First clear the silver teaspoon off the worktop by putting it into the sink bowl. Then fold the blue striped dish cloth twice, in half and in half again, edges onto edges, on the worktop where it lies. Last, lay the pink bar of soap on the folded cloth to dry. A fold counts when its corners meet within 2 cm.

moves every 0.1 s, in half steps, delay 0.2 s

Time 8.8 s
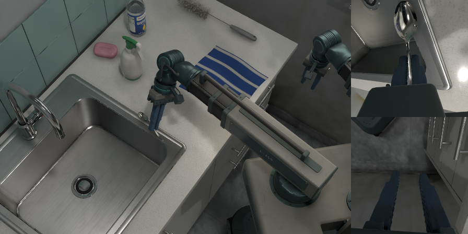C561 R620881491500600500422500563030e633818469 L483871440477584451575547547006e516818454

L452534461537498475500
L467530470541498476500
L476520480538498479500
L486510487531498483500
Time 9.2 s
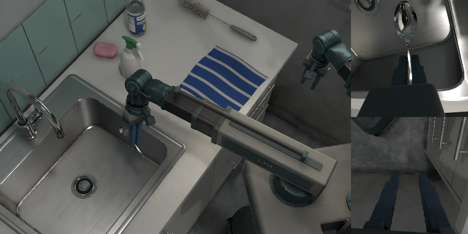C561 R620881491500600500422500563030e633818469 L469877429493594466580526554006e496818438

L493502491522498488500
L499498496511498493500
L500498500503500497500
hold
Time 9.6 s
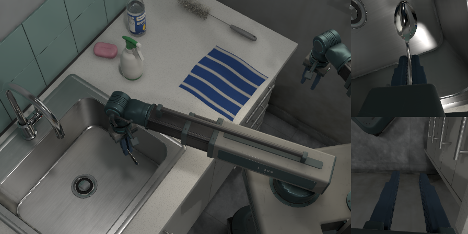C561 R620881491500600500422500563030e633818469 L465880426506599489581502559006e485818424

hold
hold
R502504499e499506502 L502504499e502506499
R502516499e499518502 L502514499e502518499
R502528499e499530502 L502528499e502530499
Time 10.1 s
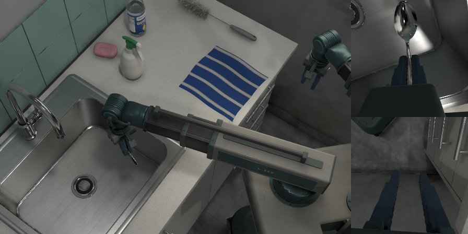C561 R620881491500600500422500563030e633818469 L465881426507599490581500559006e484818423

R502540499e499538502 L502538499e502538499
R502550499e499544502 L502548499e501544498
R502556499e499544502 L502554499e503544497
R502556499e499544502 L501554498e503544497
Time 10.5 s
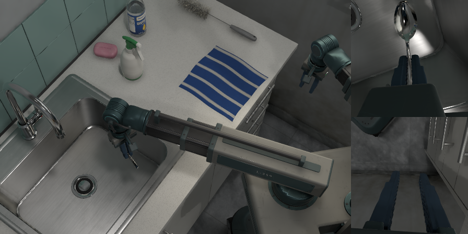C561 R620888491500600500422500563030e633824469 L465888426507599490581500559006e484824423

R502556499e499544502 L501554498e501544498
R502554499e499544502 L502554499e502544499
R502556499e498544501 L502554499e502544499
R502554499e498544501 L502554499e500544500
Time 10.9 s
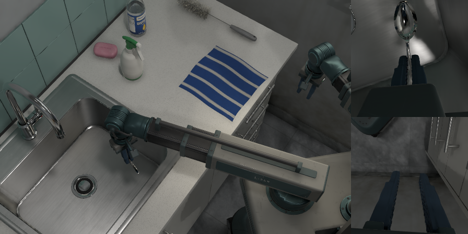C561 R620898491500600500422500563030e633834469 L465898426507599491581500559006e484834423

R502556499e498544501 L502554499e500544500
R502556499e498544501 L502554499e500544500
R502556499e498544501 L502554499e500544500
R501554498e498544501 L502552499e500544500
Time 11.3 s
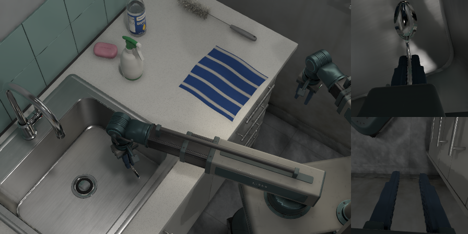C561 R620908491500600500422500563030e633844469 L465908426507599491581500559006e484844423

R501554498e498544501 L502552499e500544500
R502550499e499544502 L502548499e500544500
R502538499e499540502 L502538499e499540502
R502522499e499524502 L500522500e498524501
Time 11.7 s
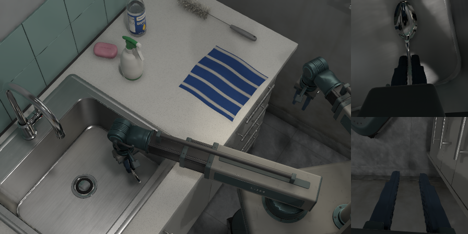C561 R620918491500600500422500563030e633854469 L465918426507599491581500559006e484854423

hold
hold
L502496499500500500524
hold
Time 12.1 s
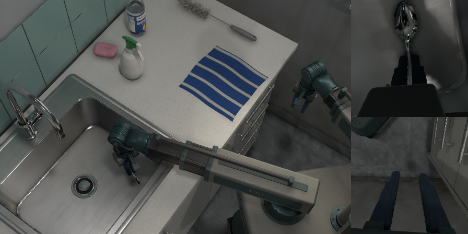C561 R620923491500600500422500563030e633860469 L465922426507599490581500559006e484860423

hold
hold
hold
hold
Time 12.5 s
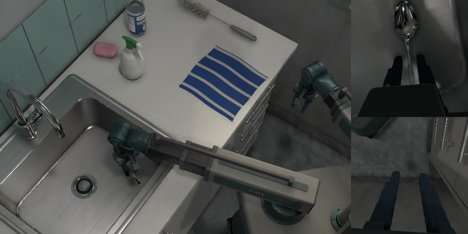C561 R620922491500600500422500563030e633860469 L465922426508599490581500559028e484860423

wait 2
R502496499 L501496498
R502488499e499490502 L501486498e502490499
R502474499e499476502 L502474499e502476499
R502460499e499464502 L502460499e502464499
R502450499e499458502 L502448499e501458502
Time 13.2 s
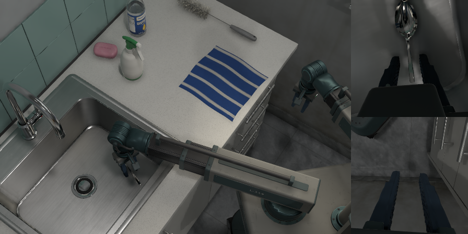C561 R620921491500600500422500563030e633859469 L465921426508599490581500559030e484859423

R500440500e499456502 L502440499e499456502
R500442500e499456502 L502440499e499456502
R502440499e498456501 L502440499e500456500
R501442498e498456501 L502442499e500456500
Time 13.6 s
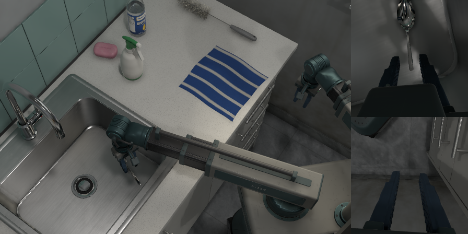C561 R620911491500600500422499563030e633850469 L465911426508599490581500559030e484850423

R502442499e498456501 L502440499e500456500
R502442499e499456502 L502442499e500456500
R502442499e499456502 L502442499e500456500
R502442499e499456502 L502442499e500456500
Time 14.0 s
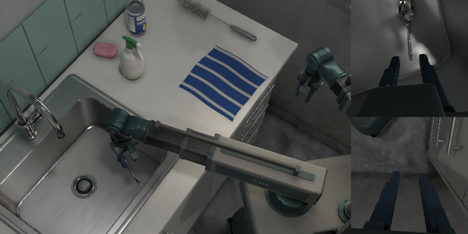C561 R620901491500600500422499563030e633840469 L465901426508599490581500559030e484840424

R502442499e499456502 L502442499e500456500
R502446499e499456502 L501446498e501456498
R502456499e499458502 L501456498e503458497
R502472499e499474502 L502472499e501474498
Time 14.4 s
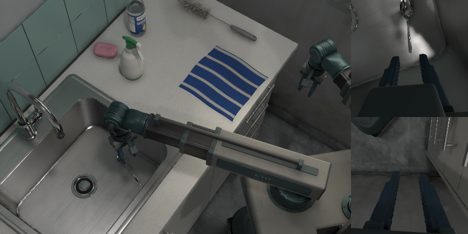C561 R620891491500600500422499563030e633830469 L465891426508599490581500559030e484830424

hold
hold
R500500500498500501500 L513494501485502504500
R498498499495500504500 L525484501465504508500
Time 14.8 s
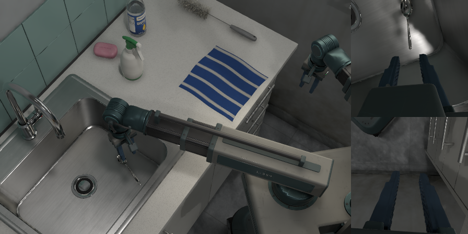C561 R620887491500600500422500563030e633824469 L465887426508599490581500559030e484824423

R492498502491500507500 L543468505446510509500
R486496502490500509500 L558448507436516509500
R476494503485500512500 L578436512438522509500
R467490501480500516500 L592436516448530508500
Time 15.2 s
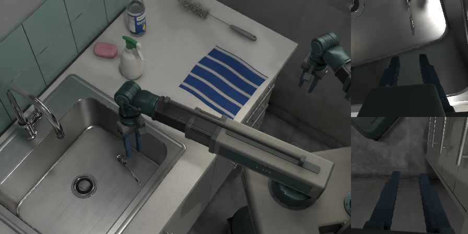C561 R619887491497600496422500563030e634824472 L471882427501592461583521551030e491824435

R456482500473500524500 L601456528469546500500
R447472496467500530500 L607478541485560492500
R439462496466500534500 L603492550492566486500
R435456497466500534500 L599498560491568482500
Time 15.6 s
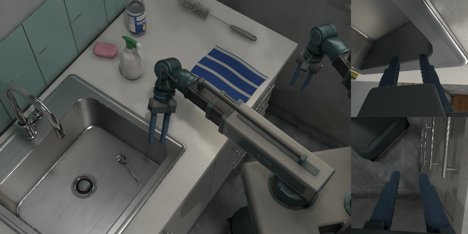C561 R610884491482596479422499563030e633824481 L491872432482576437592536516030e516824453

R435454497471500529500 L601500564491560482500
R434456500475500523500 L605502564494550485500
R439470504483500515500 L612506558499532488500
R445486513 L616508551504516491500
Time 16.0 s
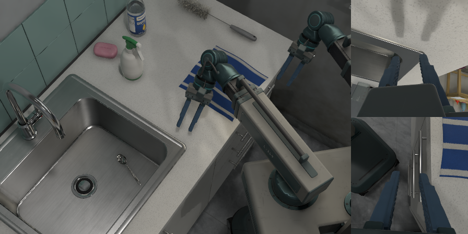C561 R596876491462582458423496563030e631824494 L514871445462575445592525470030e546824456

R452498522498500499500 L614512543506504490500
R458504528500498494500 L603514536505498488500
R468506527502498493500 L585512529505498488500
R478504518502498493500 L564510520504498491500
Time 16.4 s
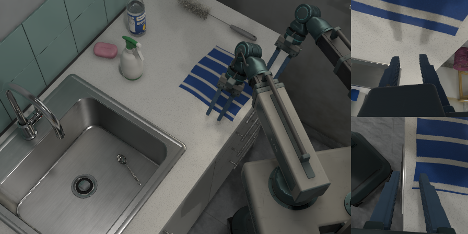C561 R584874495460579453422498563030e623824501 L538873455460578451589520459030e567824461

R490502509 L536506509502496493500
L511502503
hold
hold
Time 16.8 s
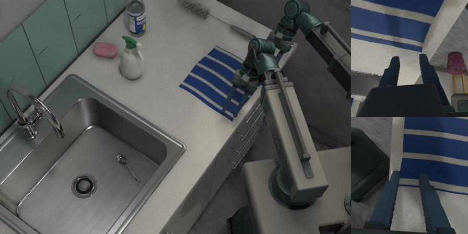C561 R580875499464581454422500562030e615824506 L549875459465580452590516460030e575824464

hold
hold
R499506498505500496500 L502508499504498493500
R499514496510500491500 L501516498508498483500
R498518494513500488500 L501518496509496479500
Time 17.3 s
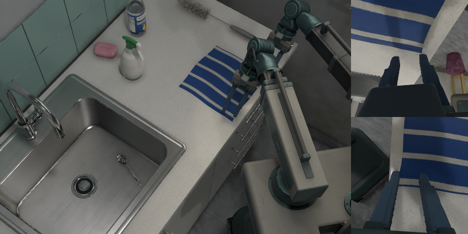C561 R580875499463581454422500562030e615824506 L549875459466581452591515461030e575824464

R501518496514500490500 L503516497509496479500
R501514496512500492500 L504512499508498483500
R499508496509500493500 L501508498505498488500
hold
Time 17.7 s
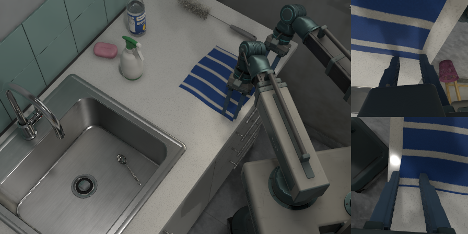C561 R580879498470587461422501562030e612824502 L549879459479587456593504464030e569824462

R500502500 L502502499
hold
L502502499502500499500
R500502500502500499492 L500502500502500499492
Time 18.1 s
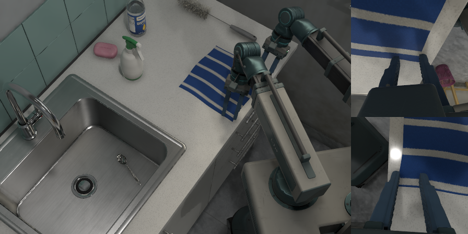C561 R580880498472589464422500562030e611824500 L549880459484589457594500465030e566824461

R498502501 L498502501
R495502504500500500490 L494502502502500499490
R491502507 L490502503
R489502507502500499490 L488502503
R489502507502500499490 L488502503502500499490
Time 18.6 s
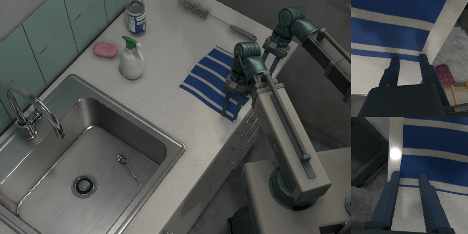C561 R580880498472589464422500562022e611824500 L549880459484589457594500465030e566824462

R491502507500502500494 L488502503502500499490
R493502506500502500495 L492502502502500499494
L492502502502502499495
hold
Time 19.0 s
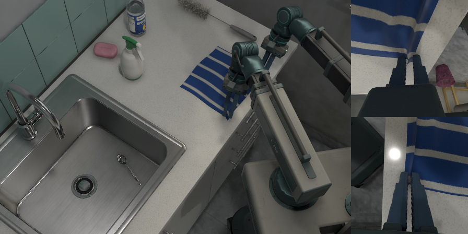C561 R578880499471589464422500563004e609824501 L548880459484589457594500465010e565824462

hold
R497502503
L496502501502500501490
hold
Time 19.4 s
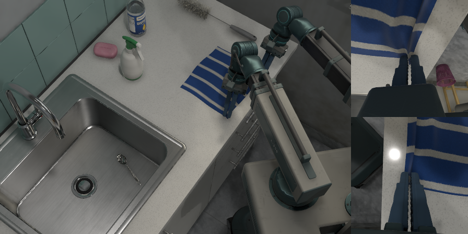C561 R578880499471589464422500563003e609824501 L547880459484589457593500464004e565824463

L496502501502500499500
L496502501501500502500
R495494505495500504500 L494496502499504511500
R492486508489498507500 L489488505497508519500
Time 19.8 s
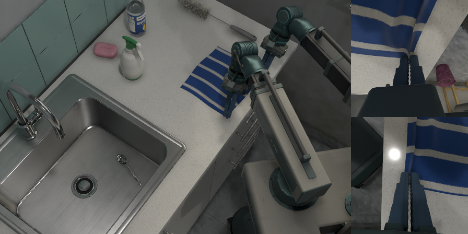C561 R578880499471589464422500563003e609824501 L547880459484589457594500465002e565824463

R485472512483498513500 L482472511491514529500
R478460517478500518500 L477458515487520537500
R468454527477500521500 L467452524490526538500
R458456536478500518500 L455454533493530533500
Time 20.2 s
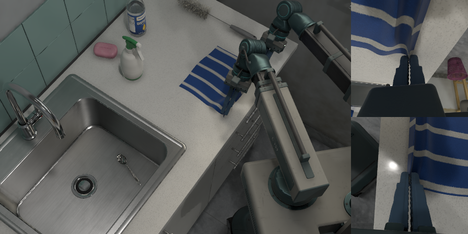C561 R575876501465583456422500562002e610824506 L544876462466583455589514457002e570824464

R447468542485500512500 L447468542493528521500
R442482545 L442484545496522507500
R440496548 L438496546498516499500
R442506547503500497500 L438506546498514494500
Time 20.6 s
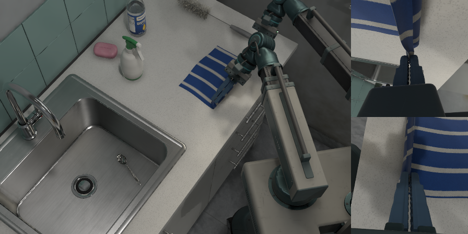C561 R565869510456571445422500562002e606824521 L535869470442572461575527439002e575824469

R448516543511500493500 L445514542501508489500
R454522537514500490500 L452518536504502484500
R468522527515500488500 L466522526503500482500
R482520517514502490500 L479520514503498482500
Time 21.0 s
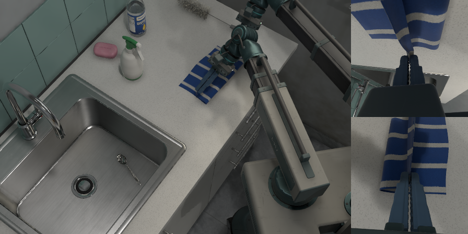C561 R553872520459575448421500562002e593824531 L522872480445575465572522434002e565824477

R493512506509502493500 L491510505503498489500
hold
R502498499502500499500
hold
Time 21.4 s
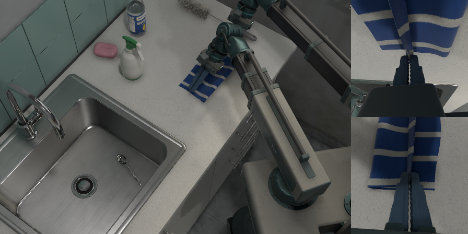C561 R549875523464581454422501562002e586824531 L518876483453582466574516435002e555824481

hold
R501498502 L497494505498500501500
R499498504502500499525 L492492510497500503526
R499498504 L494492508
hold
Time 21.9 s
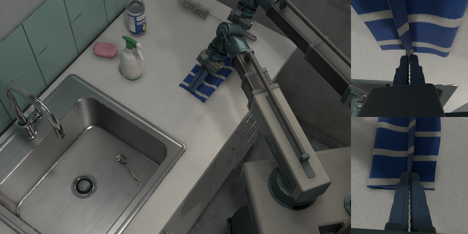C561 R549876523464582455422500562002e585824531 L517875484453581466574515435002e555824481

hold
hold
hold
hold
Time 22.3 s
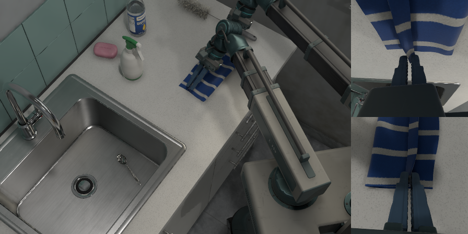C561 R548876524464582455422500562011e585824532 L517875485452580465574516435012e555824483

hold
R499496498 L500496500
R495496504 L495496504
R486496510 L486496510
R474496520 L473496522
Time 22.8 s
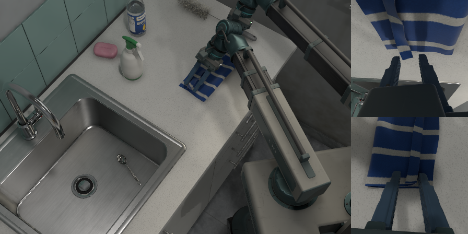C561 R548876524464582455422500562027e585824532 L516875485452580465574516435028e555824483

R466498526 L464498529
R468500526502500499500 L468500526501500498500
R474504520505500496500 L476504519503500495500
R484508511507500494500 L485506512507500494500
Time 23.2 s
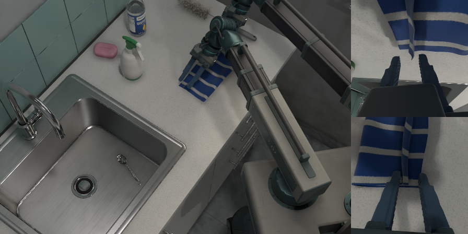C561 R543876528464582455422500562027e580824536 L511875490452580465574516435028e550824488

R491508507509500493500 L489508507509500493500
R497506503509500495500 L495508504506500492500
R498504501505500496500 L498504501505500495500
R500500500503500497500 L502500499
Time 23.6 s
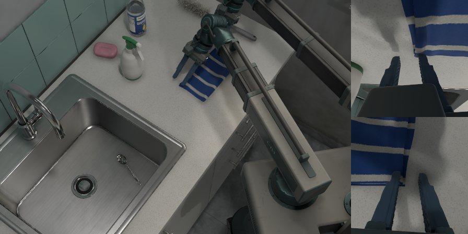C561 R539878532468585459422501562027e574824537 L507877493456584468575515435028e544824490

R502496499500500500500 L503496497500500500500
R503484497491500507500 L502484499494500508500
R503472497485500512500 L502472499488500516500
R504466499481500515500 L504466499485500521500
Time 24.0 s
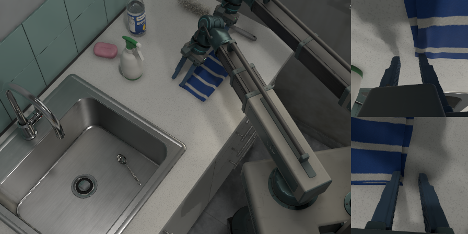C561 R538879532469587461422500562027e573824537 L506878493458585469575514436028e543824489

R505466496481500515500 L505464496486500518500
R503476497488500510500 L505476496491500513500
L501488498
hold
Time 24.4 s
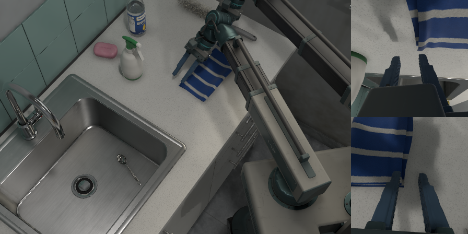C561 R539873532461578450422500562027e578824542 L507872493447576461573517434028e548824493

hold
hold
hold
R501492498 L501492498
R501480498e500484500 L501480498e500484500
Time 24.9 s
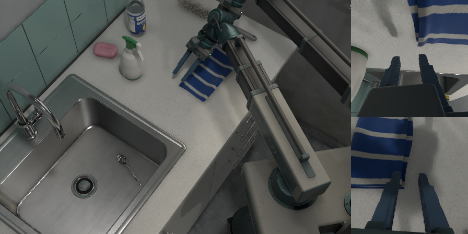C561 R539872532460576449422501562027e578824543 L507871493446574460573518434028e549824494

R502468499e500472500 L501468498e500472500
R502464499e501468502 L503466497e500468500
R502476499e500480500 L502476499e500480500
L502490499
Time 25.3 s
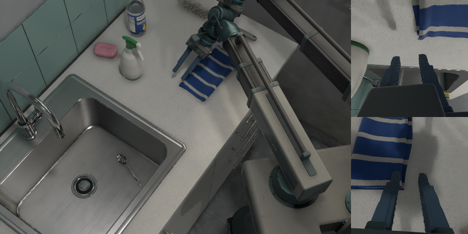C561 R539868532460576449422501562027e578821543 L506867493446574460573518434028e549821494

hold
hold
R503496497
hold
R513498496 L503500497507494502500
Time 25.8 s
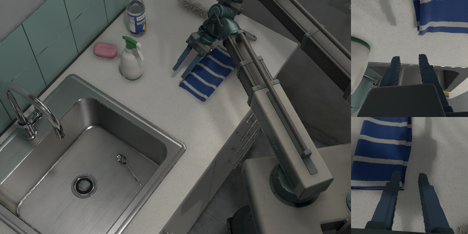C561 R539866532460576449422501562027e578818543 L507865493446574460573518434028e549818494

R531500493502500499500 L505504496519486507500
R554500491504500499500 L509508495532476512500
R570502491503500497500 L511512493544466515500
R580504488505500496500 L512512492550460515500
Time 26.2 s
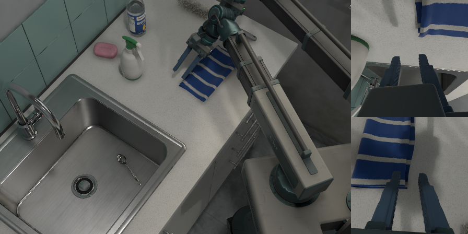C561 R542867531460576449422500562027e581818542 L507866493446575462576524439028e549818492

R582504488505500496500 L512510492552458515500
R582504490505500496500 L512510492551456513500
R582504490505500495503 L511506493551456511503
R582504490505500495500 L511504493553456510500
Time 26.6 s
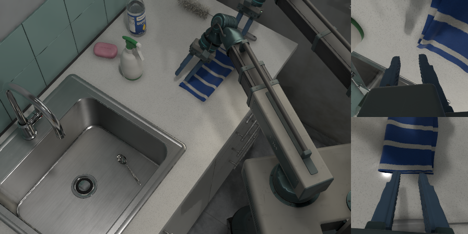C561 R558868529462579452422500562027e595818538 L509869492446581475584548475028e552818483

R582504490505498496500 L512504492552456508500
R582504490505498496500 L512504492551456505500
R580504490505500495500 L511502493551456503500
R576504491505500495500 L512502492549456499500
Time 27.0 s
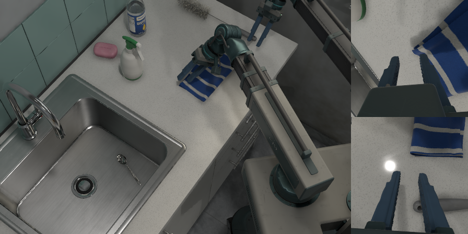C561 R576870527464581455422500562027e609818533 L511871490446584489580555524031e554818474

R572504491505500496500 L512502492546460495500
R562502491503500497500 L509502493538466494500
R548500493503500497500 L507500494529474494500
R530500496 L503498497518484497500
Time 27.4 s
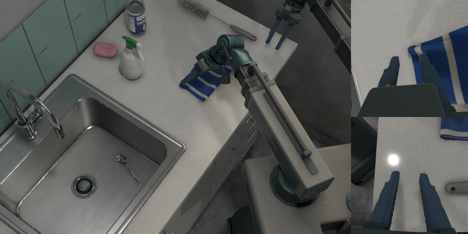C561 R592871526466584457422500562030e623818529 L514872489448585503566538565031e556818464

hold
hold
L501498498500500500500
L501498498
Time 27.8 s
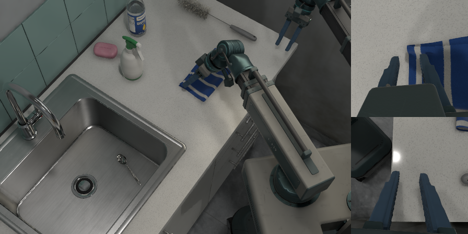C561 R599872525467585459422500562030e629818527 L514872489450586509557526578031e556818460

L501500498501500498500
L502512499503502487500
L502522499501502475500
L500524500502502470500
